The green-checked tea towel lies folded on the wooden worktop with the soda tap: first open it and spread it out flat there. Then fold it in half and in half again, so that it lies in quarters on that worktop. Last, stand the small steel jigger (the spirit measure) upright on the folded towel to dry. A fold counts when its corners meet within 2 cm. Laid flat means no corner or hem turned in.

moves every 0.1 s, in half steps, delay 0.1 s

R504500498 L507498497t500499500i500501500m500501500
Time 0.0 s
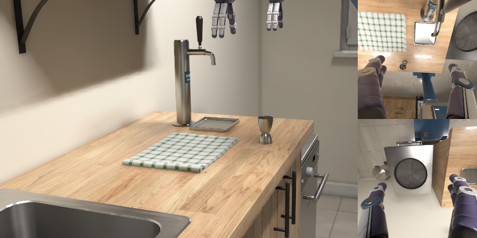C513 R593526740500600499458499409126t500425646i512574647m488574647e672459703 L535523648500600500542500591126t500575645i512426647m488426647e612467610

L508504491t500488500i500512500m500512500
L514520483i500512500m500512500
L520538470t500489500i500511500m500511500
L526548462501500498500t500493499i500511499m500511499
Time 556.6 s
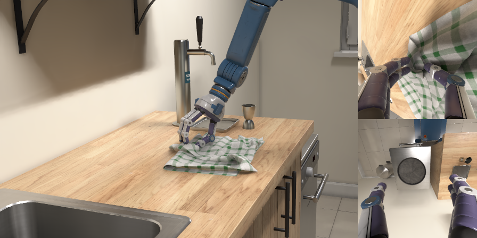C513 R594499740500600499458499409126t500425646i512574647m488574647e672431703 L503597593445579472570561536028t500523645i512478646m488478646e575478592

L505504489511498476500i500504500
L506502492513500477500t500496500i500504500m500504500
L507502493513500477500t500496500i500504500m500504500
L509502494512500479500t500496500i500504500m500504500
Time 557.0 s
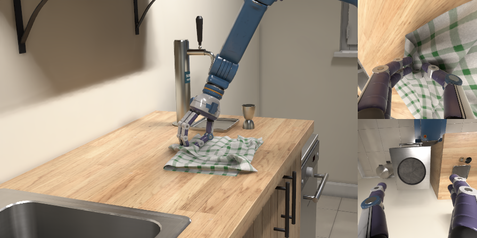C513 R593499740500600499458499409126t500425646i512574647m488574647e672431703 L502598593458588478578547540018t500517645i512482646m488482646e575478588

L512502496508500484500t500496500i500504500m500504500
L514502497506500487500t500496500i500504500m500504500
L515500496504500491500t500496500i500504500m500504500
L515500496502500494500t500496500i500504500m500504500
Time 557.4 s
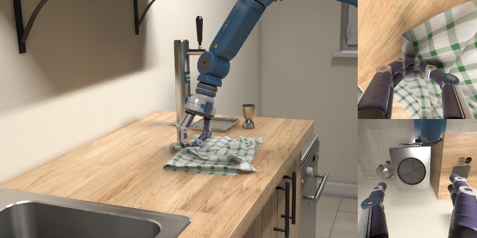C513 R593499740500600499458499409126t500425646i512574647m488574647e672431703 L503599593470594485584534543009t500512645i512487646m488487646e574480586

L515500496t500497500i500504500m500504500
L515500496t500497500i500505500m500504500
L513498495t500497501i500505500m500505500
L512498493t500497501i500505500m500505500
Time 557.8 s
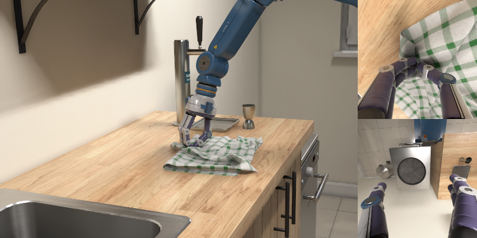C513 R593499740500600499458499409126t500425646i512574647m488574647e672431703 L504599594472595486585531543000t500508645i512491647m488491646e574480585

L512498493t500496501i500505500m500505500
Lt500495500i500505500m500506500
Li500506500m500507499
Lt500495498i500504499m500506498
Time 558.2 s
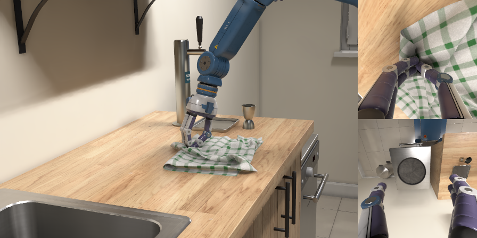C513 R593499740500600499458499409126t500425646i512574647m488574647e672431703 L504599594472595486585531543000t500505646i512495647m488492648e574479585

Lt500488495i500509496m500511495
Lt500482491i500514493m500516493
Lt500482490i500515492m500517492
hold
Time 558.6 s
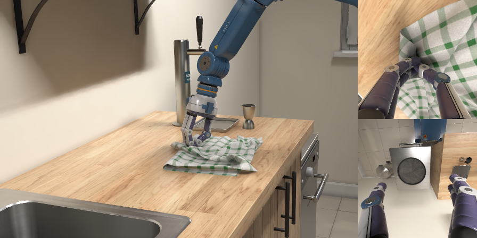C513 R593499740500600499458499409126t500425646i512574647m488574647e672431703 L504599594472595486585531543000t500500645i512498647m488497647e574480586

hold
hold
hold
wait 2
L510486492t500489494i500510495m500510495
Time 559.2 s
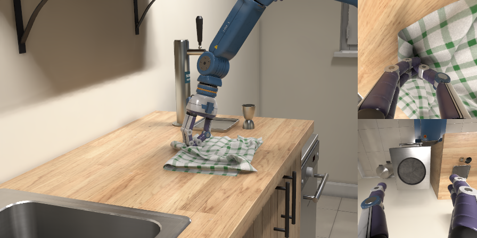C513 R593499740500600499458499409126t500425646i512574647m488574647e672431703 L504599594472595486585531543000t500500645i512498647m488497647e574480586

L510474492500500500500t500503498i500497498m500497498
L508466491500504500500t500519501i500485500m500485500
L508464488499510497500t500524501i500479500m500479500
L507468486497522493500i500482501
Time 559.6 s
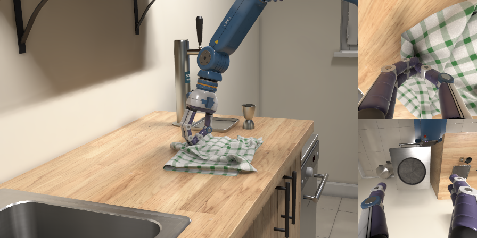C513 R593499740500600499458499409126t500425646i512574647m488574647e672431703 L504595594472595487586530541000t500508644i512491646m488491646e575477584

L507478483498534489500t500512500i500489500
L505486479499544487500t500505500i500495500
L504490476497548486500
L504490476497552486500
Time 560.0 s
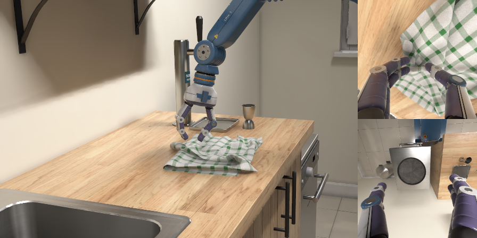C513 R593499740500600499458499409126t500425646i512574647m488574647e672431703 L504591592477597493596523517031t500525645i512477646m488477646e577475579

L506490477497552486500
L506490477497552486500
L506490477498552484500
L505492479498552484500
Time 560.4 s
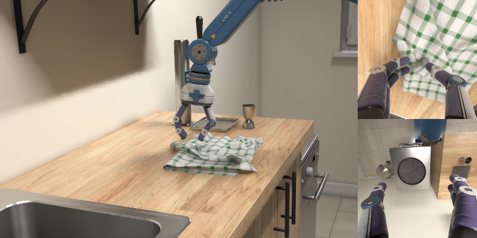C513 R593499740500600499458499409126t500425646i512574647m488574647e672431703 L504590589486599499597513480032t500525645i512476646m488477646e576477575

L503492481497550486500
L503492481496544488500
L504492483497534491500
L506492487499520494500
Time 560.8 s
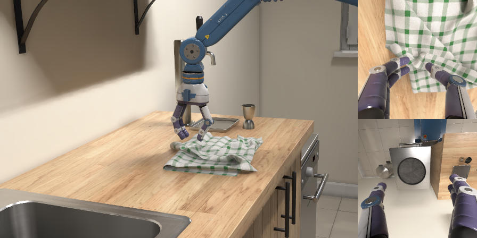C513 R593499740500600499458499409126t500425646i512574647m488574647e672431703 L503589586496600502585504448032t500525645i512476646m488477646e575480574

L508494491
hold
hold
L508500491497508501500
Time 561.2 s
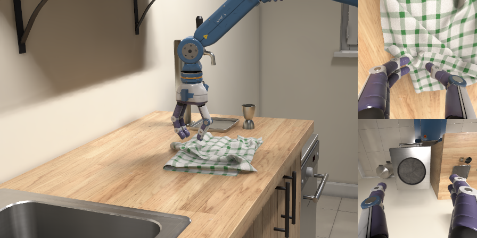C513 R593499740500600499458499409126t500425646i512574647m488574647e672431703 L504588585498600502582503443032t500525645i512476646m488477646e575481575

L508502491497518501500
L508504491498524499500
L507504493500526500500
L510504492500528500500
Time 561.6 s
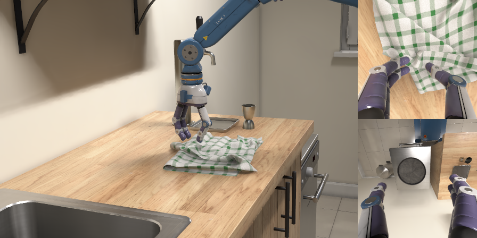C513 R593499740500600499458499409126t500425646i512574647m488574647e672431703 L504590585499600502573502432032t500525645i512476646m488477646e574482575

L510504492499528502500
L508504491497526501500
L508502491497522501500
L507500493500512500500
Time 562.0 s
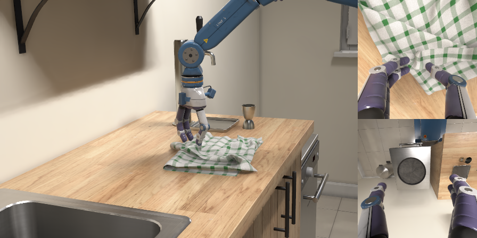C513 R593499740500600499458499409126t500425646i512574647m488574647e672431703 L504591585499600502558502418032t500525645i512476646m488477646e574483575

L507496493
hold
hold
hold
hold
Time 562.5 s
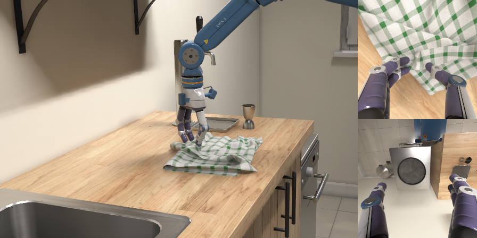C513 R593499740500600499458499409126t500425646i512574647m488574647e672431703 L504592585499600503555503416032t500525645i512476646m488477646e574483575

L507496493497500501500
L507494493
hold
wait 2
L509502490500490500500
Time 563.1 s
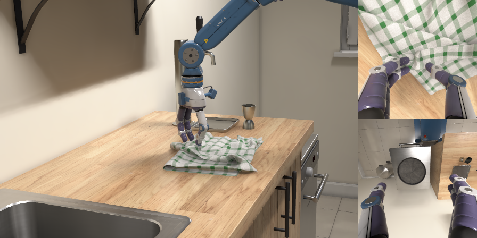C513 R593499740500600499458499409126t500425646i512574647m488574647e672431703 L504591585499600502554502416032t500525645i512476646m488477646e574483575

L508510488500484500500
L508514488498486499500
L507516490497492501500
L508518491
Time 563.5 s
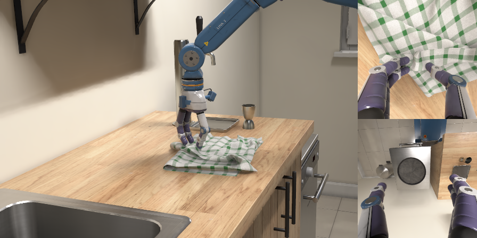C513 R593499740500600499458499409126t500425646i512574647m488574647e672431703 L504594584499600502560502420032t500525645i512476646m488477646e574484575

L509518494500498500500
L509514494500498500500
L507512493
hold
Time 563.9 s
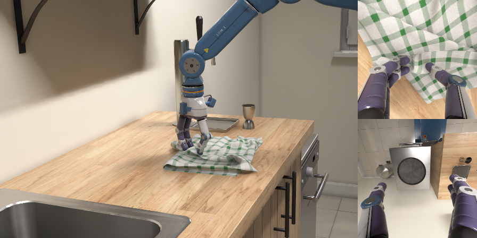C513 R593499740500600499458499409126t500425646i512574647m488574647e672431703 L505598584499600502562502421032t500525645i512476646m488477646e573487576

hold
Lm500499501
hold
Lt500495500i500505500m500504501
L507498493501498503500
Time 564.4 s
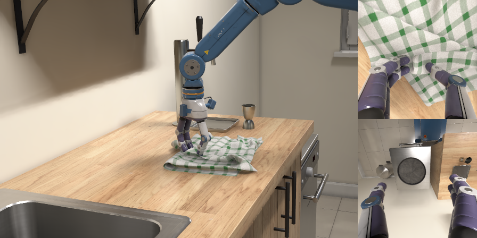C513 R593499740500600499458499409126t500425646i512574647m488574647e672431703 L504599584499600502562503421032t500525645i512476646m488477647e572488576

L507498493502498504500t500495500m500505500
Lt500495500i500505500m500506500
Lt500495500i500505500m500506500
L504498493500500500500t500495500m500506500
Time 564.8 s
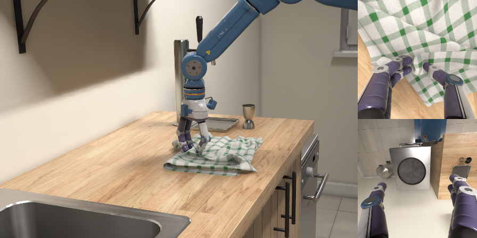C513 R594499740500600499458499409126t500425646i512574647m488574647e672431703 L504599584497600504562505422020t500519646i512482646m488482647e573487575

L505498496502500501500t500495500i500505500m500506500
L505498496t500494499i500505500m500507499
L505498496t500494499i500505500m500507499
L503498495501498503500t500494500i500505500m500506500
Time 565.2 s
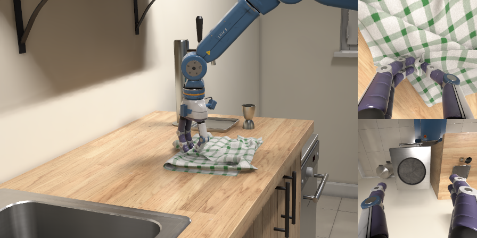C513 R594499740500600499458499409126t500425646i512574647m488574647e672431703 L504599585496600505561506421010t500514646i512487647m488487647e573487575

L503498495t500495500i500505500m500505500
L505496496503498502500t500495500i500505500m500506500
L505498496503498502500t500499499i500506499m500507499
L503498495502500504500i500506499m500507499
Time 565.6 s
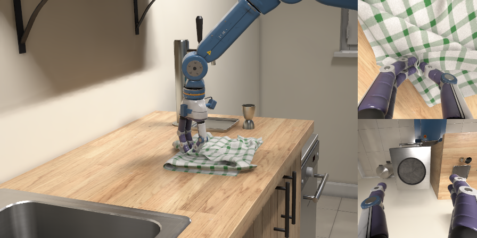C513 R594499740500600499458499409126t500425646i512574647m488574647e672431703 L504599586495600507562509422004t500512647i512491647m488491648e573487575

L503500495501500503500i500506500m500508499
L503500495i500506500
L504500493500498500500i500504500m500504499
L504500493t500489496i500506497m500508496
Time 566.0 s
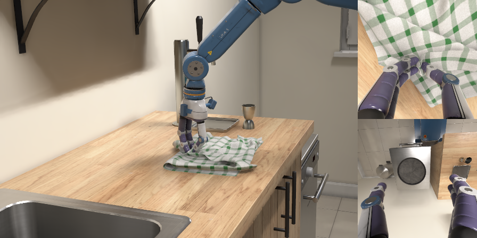C513 R594499740500600499458499409126t500425646i512574647m488574647e672431703 L503599586493599508561511422003t500516647i512496648m488495648e573487574

Lt500483493i500510494m500512494
Lt500479490i500513492m500515492
hold
Li500512494
hold
L506498492
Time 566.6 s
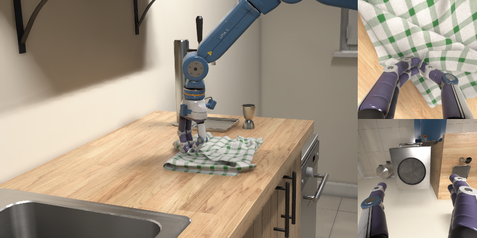C513 R594499740500600499458499409126t500425646i512574647m488574647e672431703 L503599586493599509561511422000t500512645i512497646m488497647e573487574

L507490493
L507480493
L510470492t500482492
L513462495498502499500
L517460497497510501500
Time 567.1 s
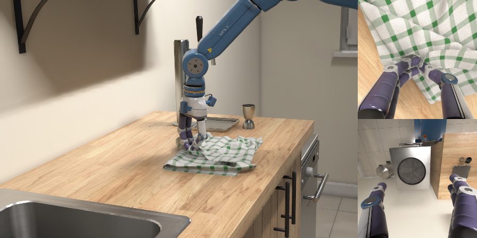C513 R593499740500600499458499409126t500425646i512574647m488574647e672431703 L503596586493599509561511422000t500511645i512497646m488498646e574485573

L523462498496518499500
L526464501496526499500
L526466501495532497500
L523470501495530497500
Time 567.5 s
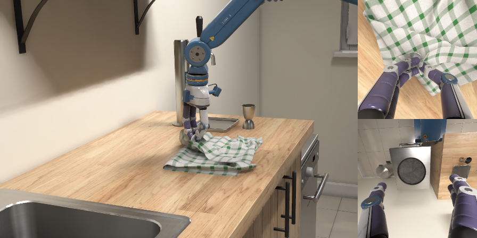C513 R593499740500600499458499409126t500425646i512574647m488574647e672431703 L506589588494600508551510414000t500511645i512497646m488498646e576478571

L523476501497524498500
L517484497497514501500
hold
hold
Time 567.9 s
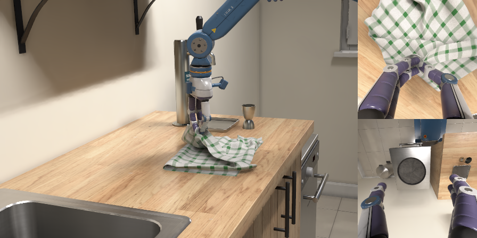C513 R593499740500600499458499409126t500425646i512574647m488574647e672431703 L510585589497600507535507406000t500511645i512497646m488498646e578474570

hold
L521496497498506499500
L537494503498514499500
L550492507497522501500
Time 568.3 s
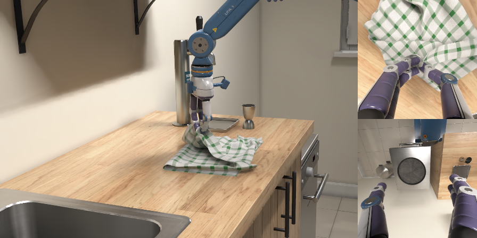C513 R593499740500600499458499409126t500425646i512574647m488574647e672431703 L511584590497600506531507405000t500511645i512497646m488498646e579474570

L558492508497526501500
L560492507497526501500
L559494506496526499500
L562500505496528499500
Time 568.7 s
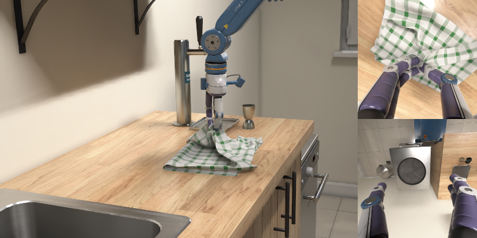C513 R594499740500600499458499409126t500425646i512574647m488574647e672431703 L522583593497600506513506401000t500511645i512497646m488498646e582469566

L560506504496528499500
L558508503495526497500
L558510503495526497500
L558512503495528497500
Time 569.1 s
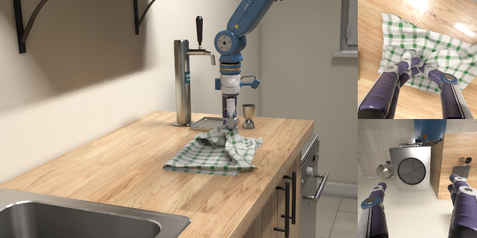C513 R593499740500600499458499409126t500425646i512574647m488574647e672431703 L532585596499600503492503400000t500511645i512497646m488498646e585465565

L557512502495528497500
L549510502496522499500
L542508499496516499500
L528504495498510499500
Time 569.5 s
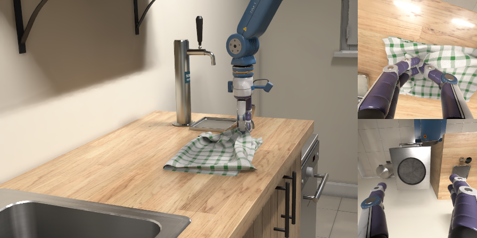C513 R593499740500600499458499409126t500425646i512574647m488574647e672431703 L542588598500600501474501403000t500511645i512497646m488498646e585464566

hold
hold
hold
hold
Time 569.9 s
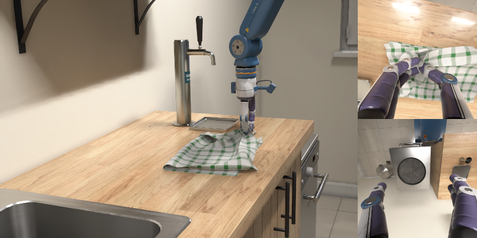C513 R593499740500600499458499409126t500425646i512574647m488574647e672431703 L543589598500600501471501404000t500511645i512497646m488498646e585464566

hold
hold
hold
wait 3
L509506494497502501500
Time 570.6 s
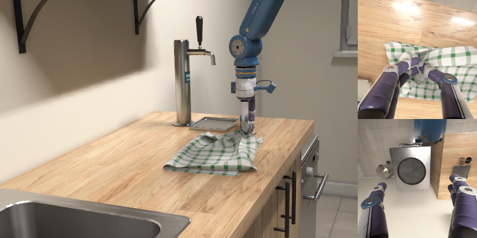C513 R593499740500600499458499409126t500425646i512574647m488574647e672431703 L543589598500600501471501404000t500511645i512497646m488498646e585464566

L511516498497506501500
L513522499500508500500
L511524498500508500500
L506520492500508500500
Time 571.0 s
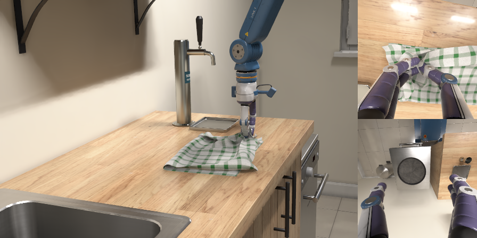C513 R593499740500600499458499409126t500425646i512574647m488574647e672431703 L544593600500600500467500406000t500511645i512497646m488498646e583465569

L503514485500506500500
L502508479500504500500
L501506474499504502500
L499504473499504502500
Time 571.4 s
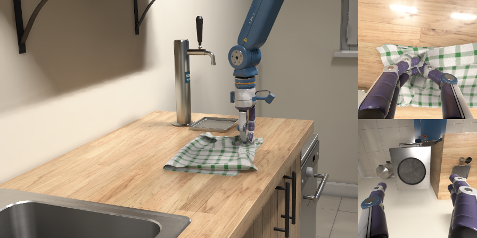C513 R593499740500600499458499409126t500425646i512574647m488574647e672431703 L542596598500600501463501407000t500511645i512497646m488498646e582468570

L501500474498504499500
L501498474498504499500
L499498473
L501496474499502502500
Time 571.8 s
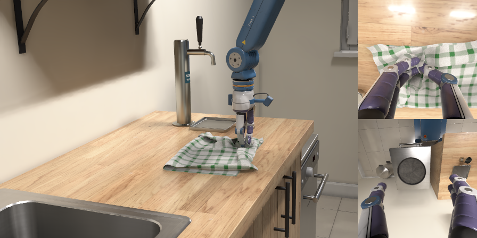C513 R593499740500600499458499409126t500425646i512574647m488574647e672431703 L540597594501600501460501409000t500511645i512497646m488498646e581470567

L504496476
L507496483498502499500
hold
hold
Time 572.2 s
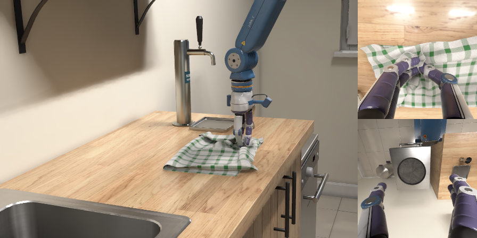C513 R593499740500600499458499409126t500425646i512574647m488574647e672431703 L539597592500600501458501409000t500511645i512497646m488498646e582471564

hold
hold
hold
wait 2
L511502491504500498500
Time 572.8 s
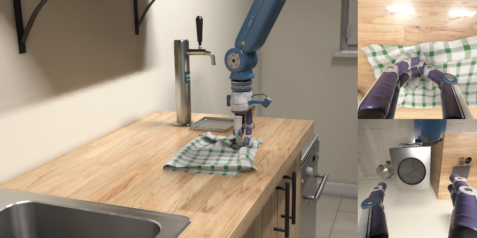C513 R593499740500600499458499409126t500425646i512574647m488574647e672431703 L539597592500600500458501409000t500511645i512497646m488498646e582471564

L511506491508500496500
L509508490511498495500
L509508490512498493500
L511506491508500496500
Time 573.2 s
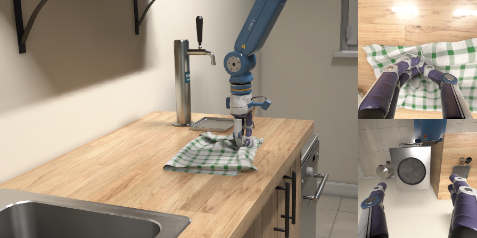C513 R593499740500600499458499409126t500425646i512574647m488574647e672431703 L539599592503600507458507409000t500511645i512497646m488498646e582473562

hold
hold
hold
hold
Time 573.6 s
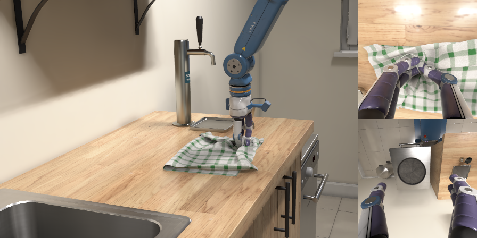C513 R594499740500600499458499409126t500425646i512574647m488574647e672431703 L539599592504599510458510410000t500511645i512497646m488498646e582474560

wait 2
Lt500486493i500509495m500509495
Lt500497497i500497498m500497499
Lt500510500i500484501m500483501
Lt500515501i500481501m500482501
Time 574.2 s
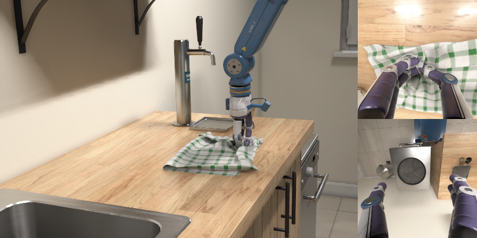C513 R594499740500600499458499409126t500425646i512574647m488574647e672431703 L539599592504599510458510410000t500511644i512495645m488496645e582474560

Lt500516501i500479501m500478501
Lt500515502i500488500m500482500
Lt500513502i500495500m500490500
Lt500511502m500499500
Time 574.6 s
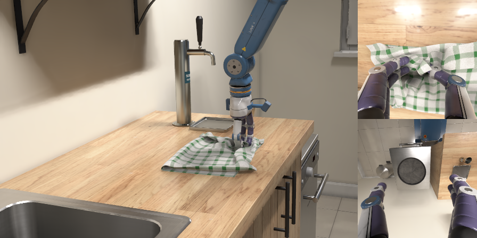C513 R594499740500600499458499409126t500425646i512574647m488574647e672431703 L540599593504599509458510410031t500523644i512475646m488474646e581474560

Lt500506501m500500501
Lt500497500i500503500m500504500
L511500491t500490498i500507498m500507498
L512500493497498501500t500487497i500510497m500510497
L514498497i500508498m500507498
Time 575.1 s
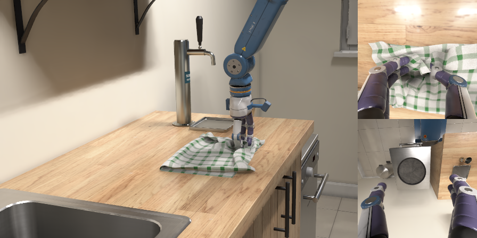C513 R594499740500600499458499409126t500425646i512574647m488574647e672431703 L539599593504599509458510410029t500522644i512478646m488476646e581474561

L514496497494500501500t500496500i500503500m500503500
L513494499494500501500t500501502m500500501
L514494497496500502500t500503502i500499501
L514496497496500502500i500499501m500499501
